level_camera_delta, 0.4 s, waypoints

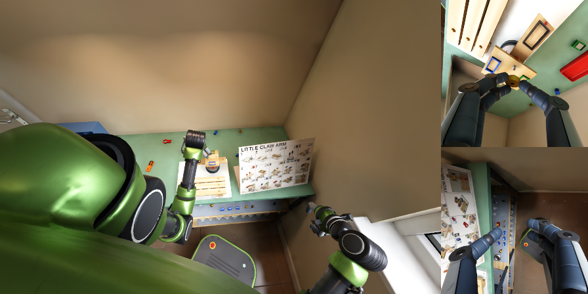R 385 673 139, 13 97 22, 21 19 -96, 41, tips 0 -30 145, 12 28 147, -12 29 147. L -80 673 481, 28 95 14, -57 4 82, 14, tips 0 16 146, 12 -18 147, -12 -12 146. Base. Camera 1655, 0 79 61, 100 0 0

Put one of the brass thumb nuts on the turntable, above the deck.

R500500500500500500501t500501500i500500500m500501500 L497506500506500476486t500496499i500504499m500505498 B500500500
